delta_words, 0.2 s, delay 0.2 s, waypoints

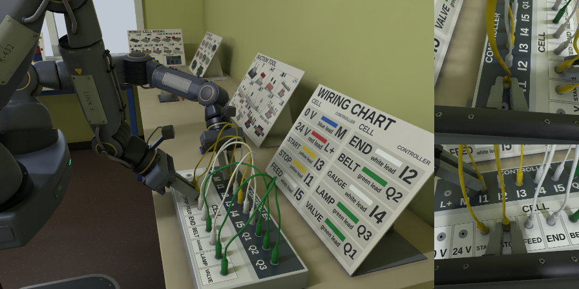R -61 419 635, 72 68 14, 20 0 -98, 11. L 32 417 708, 19 76 -62, -96 0 -29, 10. Base. Camera 1267, 0 42 91, 100 0 0

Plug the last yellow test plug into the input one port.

R down 10 ccw 1 tipleft 1 close 11 L down 12 tipaway 0 close 10
